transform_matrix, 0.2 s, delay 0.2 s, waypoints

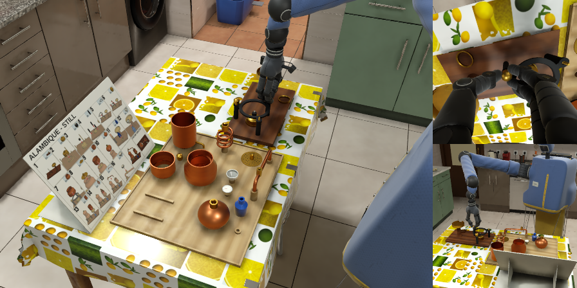R 748 -276 111, 0 0 -100, -16 99 0, 9, tips 0 -16 177, 15 15 178, -15 15 178. Base. Camera -27 792 1046, 52 -53 -67, -71 -71 0
matrix: -0.987 -0.162 0.004 0.748 -0.162 0.987 -0.001 -0.276 -0.004 -0.002 -1.000 0.111; gripper: 0.009; thumb: 0.000 -0.016 0.177; index: 0.015 0.015 0.178; middle: -0.015 0.015 0.178
base: 0.000 0.000 0.000

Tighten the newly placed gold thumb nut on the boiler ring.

matrix: -0.989 0.147 0.002 0.747 0.147 0.989 -0.001 -0.275 -0.003 -0.001 -1.000 0.111; gripper: 0.000; thumb: 0.000 -0.003 0.172; index: 0.015 0.007 0.175; middle: -0.015 0.008 0.175
base: 0.001 0.000 0.000
